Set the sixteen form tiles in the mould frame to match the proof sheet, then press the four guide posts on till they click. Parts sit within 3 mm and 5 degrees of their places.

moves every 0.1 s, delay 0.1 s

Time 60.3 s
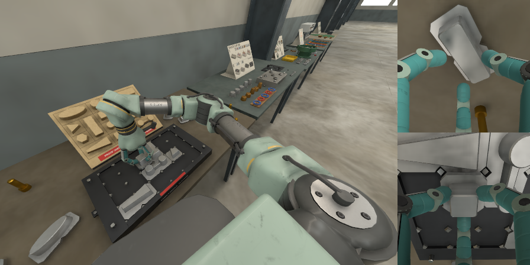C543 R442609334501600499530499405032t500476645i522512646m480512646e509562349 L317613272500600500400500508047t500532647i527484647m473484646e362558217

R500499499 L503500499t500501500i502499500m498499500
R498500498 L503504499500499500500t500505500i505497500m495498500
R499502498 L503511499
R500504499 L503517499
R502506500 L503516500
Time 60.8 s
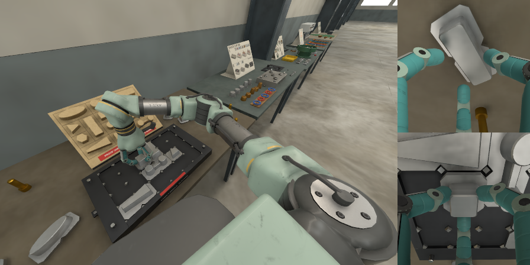C543 R441609333501600499530499405033t500476645i522512646m480512646e508563349 L318615272500600500400500507055t500536647i531482647m469482647e362559217

R502506500 L502511500
R503505500 L502504500
R502503499
R502501499
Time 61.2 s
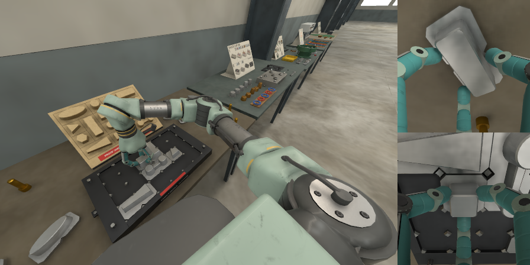C543 R441612333501600499530499405033t500476645i522512646m480512646e509565349 L318620272500600500400500507058t500537647i532481647m468482647e362562217

hold
hold
Rt500514494i482488490m518489490 L501499499t500491500i492504500m507504500
Rt500501500i499500500m501500500 L501500499t500488500i489506500m510506500
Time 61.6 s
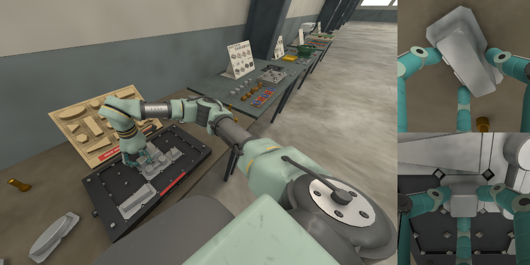C543 R441613333500600499530499405033t500476645i522512646m480512646e509565349 L318621272500600500400500507058t500537647i532481647m468482647e362562217

R502496500t500499500i501501500m499501500 Lt500488500i489506500m510506500
R502492500t500498500i502501500m498501500 Lt500501500i489507500m511506500
R505482502500501501500t500497500i503501500m498501500 Lt500498499
R510472505500502501500t500496500i504502500m495503500 L501499499t500485494i486511492m514510492
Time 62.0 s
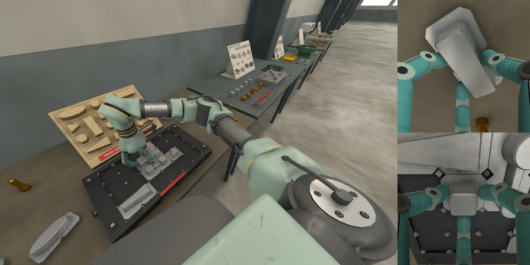C543 R441611333501600499530499405038t500473646i524513646m477513646e509564349 L318621272500600500400500507042t500532648i522485648m478485648e362562217

R523468514500505500500t500496500m495503500 Lt500471488i475517483m524517484
R537471522500509500500i503502500 Lt500463481i468522473m530522475
R550481530500512500500 L502496500500501500500t500465482i474521477m526521478
R558490534500514500500e555500513 L505492501500502500500t500465482i481521482m519521482
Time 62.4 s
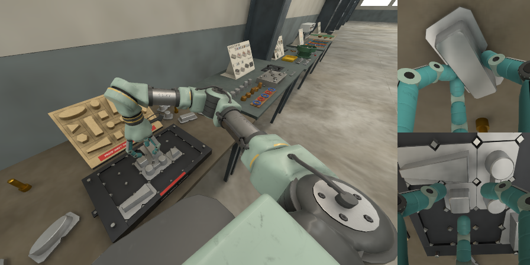C543 R450601339500600500523500403047t500468646i527515646m472516646e516558352 L318621272500600500400500507025t500530647i505486641m493486641e362562217

R562496537500515499500t500499500 L512481504500506500500m518521483
R564498538500515499500 L522468508500512500500
R564498538500515500500 L537457514500522500500
R564499537500515500500 L550452518500530500500
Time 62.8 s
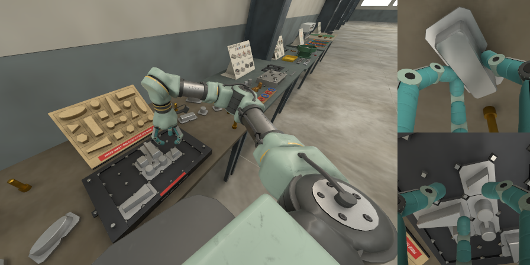C543 R472600352500600500505500400049t500468646i528516646m472516646e538558356 L322615274500600500401500517025t500530647i505486640m494486641e362560215

R563499537500515500500 L560457523501535500500
R563499537500515499500 L563466524500537500500e501489508
R562499538500516499500 L564480525500539500500
R562499538500516500500 L564489526500539500500
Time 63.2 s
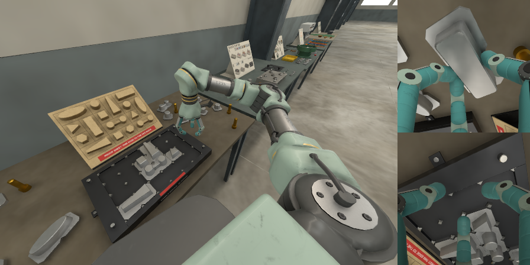C543 R494600366500600499486499401049t500468646i528516646m472516646e559557355 L342601282500600500418500557025t500530647i505486640m494486641e361553214

R562499538501515500500 L565495526500539499500
R563499537501515500500 L565497525500539499500
R563499537501515499500 L564497525500539499500
R563498537500516499500 L564497525500539500500
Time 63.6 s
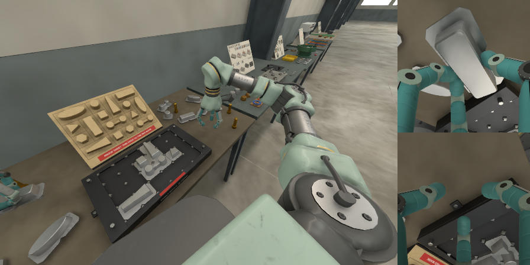C543 R516600380500600500467500406049t500467646i528516646m472516646e577555350 L365600291500600500455500589025t500530647i505486640m494486641e361552220

R562498537500515500500 L563497525500539500500
R560499536500515500500 L564498525500539500500
R554499532501513500500 L563498525500539499500
R546498526501511499500 L563497525501539499500
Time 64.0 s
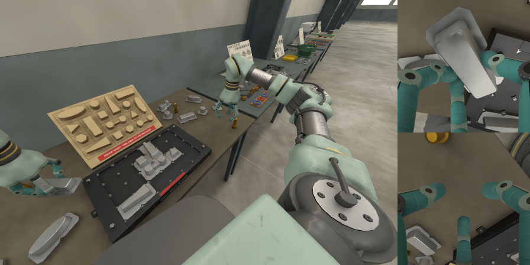C543 R538600393500600499449499414049t500467646i528516646m472516646e587554345 L388600301499600499502501600025t500530647i505486640m494486641e364551233

R531498518501508499500 L563498524500538499500
R518498510 L561497523501538499500e523499546
Re497502501 L555498521500534500500
L546498517501529500500
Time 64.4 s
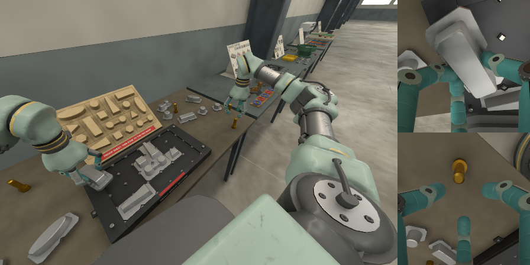C543 R549600400500600499442499419049t500467646i528516646m472516646e589553343 L411600310500600499549501587025t500530647i505486640m494486641e371549249

L532498511500519500500
L518497506501511499500
hold
L502498499501502499500
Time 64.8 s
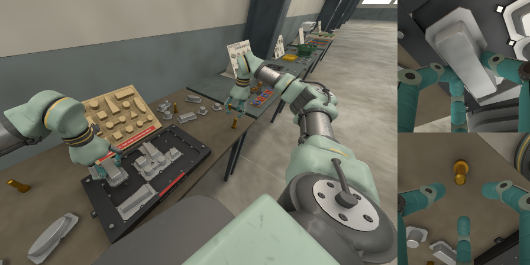C544 R549600400500600500442500419049t500467646i528516646m472516646e589553343 L421600314499600500568501574025t500530647i505486640m494486641e377548259

hold
hold
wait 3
R499498497 L498498498
R498498497 L497498498
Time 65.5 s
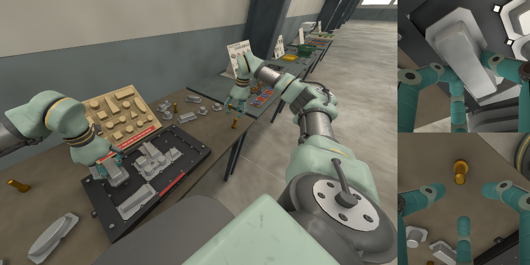C543 R549600400500600500442500419049t500467646i528516646m472516646e589553343 L422600314500600500568500573025t500530647i505486640m494486641e378549260

hold
hold
hold
Li484522483
B500495507
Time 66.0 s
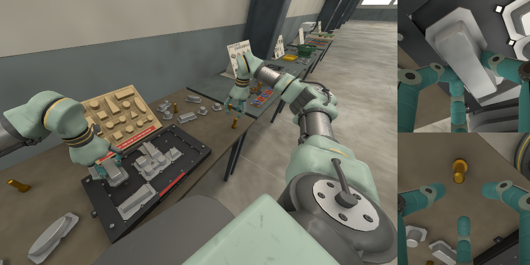C543 R549600400500600500442500419049t500467646i528516646m472516646e589553343 L421600314500600500568500573025t500530647i505486640m494486641e377549259

B501486520
B503474536
B505463551
B506454562
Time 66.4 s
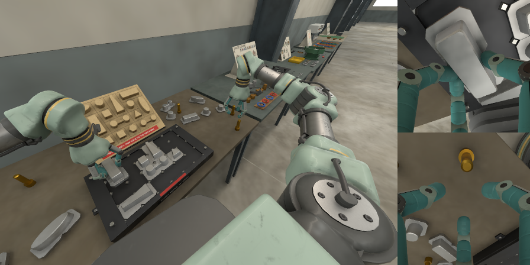C543 R549599400501600500442500419049t500467646i528516646m472516646e590553344 L422600315500600500568499573025t500530647i505486640m494486641e379549261

B506448570
B507446573
B507447573
B507452567
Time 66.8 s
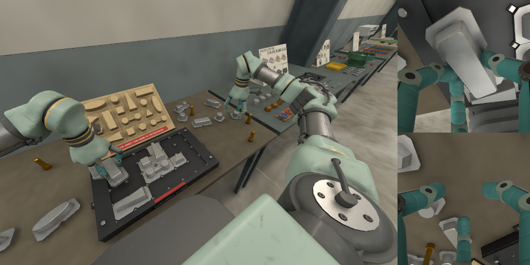C543 R549600400500600500442500419049t500467646i528516646m472516646e589553343 L421600315500600500568500573024t500530647i505486640m494486641e377549260

B505459557
B504468543
B502479528
hold
